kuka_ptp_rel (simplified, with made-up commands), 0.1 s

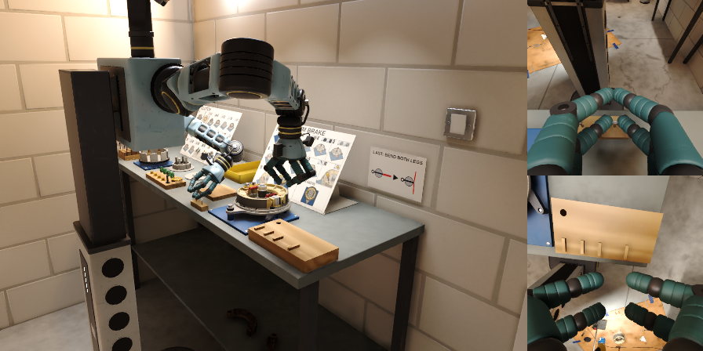R joints 31 104 -43 141 90 -74 122, 301 -334 201, 0 0 -100, 18 -98 0, 20, tips 19 -18 109, 19 18 109, -19 18 108, -19 -18 109. L joints 56 37 -94 88 -72 98 143, 251 156 56, -82 -3 -57, -4 100 0, 0, tips 18 4 131, 19 -8 131, -19 -10 131, -19 10 131. Torso joints 815. Base. Camera -308 -1103 527, 54 79 -29, 82 -57 0

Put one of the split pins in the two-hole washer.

L: PTP_REL {A1 0.10, A2 0.07, A3 0.07, A4 0.38, A5 0.12, A6 0.04, A7 0.34}
